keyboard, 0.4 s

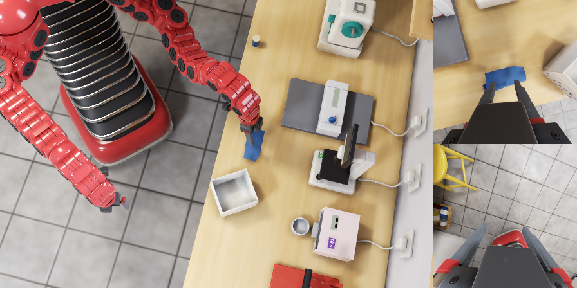R -317 1615 314, 0 100 0, -100 0 1, 80. L 163 1574 557, 19 97 -11, -38 -3 -92, 42. Camera 1657, 2 95 32, 100 -2 0

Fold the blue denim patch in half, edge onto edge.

L> d6 f5 w10 q12 j2 x8
